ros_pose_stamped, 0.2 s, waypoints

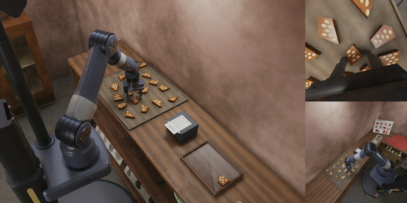R 458 284 28, 0 0 -100, -96 29 0, 60. Base. Camera -22 -787 1130, 35 63 -69, 87 -49 0
pose: {position: {x: 0.4580, y: 0.2838, z: 0.0278}, orientation: {x: -0.596, y: 0.803, z: -0.002, w: 0.000}}
gripper: {position: 0.0602}
base: {forward: 0.0000, left: 0.0000, turn_left: 0.000}

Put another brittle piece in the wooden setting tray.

pose: {position: {x: 0.4586, y: 0.2846, z: 0.0280}, orientation: {x: -0.592, y: 0.806, z: -0.002, w: -0.001}}
gripper: {position: 0.0552}
base: {forward: 0.0000, left: 0.0002, turn_left: 0.000}
